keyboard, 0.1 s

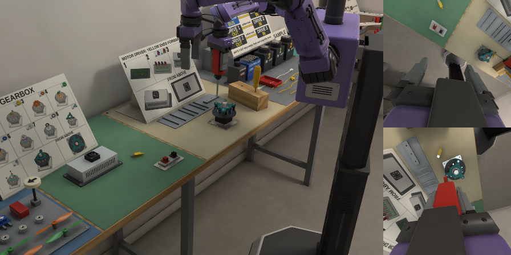R 122 646 1718, 0 100 0, 64 0 -76, 46. L 7 521 1425, 0 100 0, 32 0 95, 94. Base. Camera 895, 1 48 88, 100 -2 0

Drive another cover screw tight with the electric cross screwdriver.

R> a1 f4 s1 x10
